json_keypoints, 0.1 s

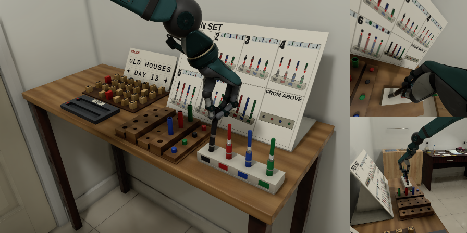R 677 -199 925, -19 -2 -98, 96 -22 -18, 0, tips 15 34 124, 24 53 125, 6 46 122. Camera 322 -692 1257, 39 78 -48, 88 -48 -7
{"arm": {"points": [699.7, -197.4, 1042.7, 667.3, -197.1, 926.6, 686.9, -201.6, 923.0], "thumb": [14.6, 34.1, 124.1], "index": [23.6, 52.8, 124.7], "middle": [5.8, 46.3, 121.8]}}

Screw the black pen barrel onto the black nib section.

{"arm": {"points": [703.6, -197.7, 1038.4, 671.7, -197.4, 922.3, 690.9, -201.9, 918.7], "thumb": [18.2, 61.2, 113.0], "index": [20.8, 42.9, 119.7], "middle": [6.0, 47.2, 122.6]}}
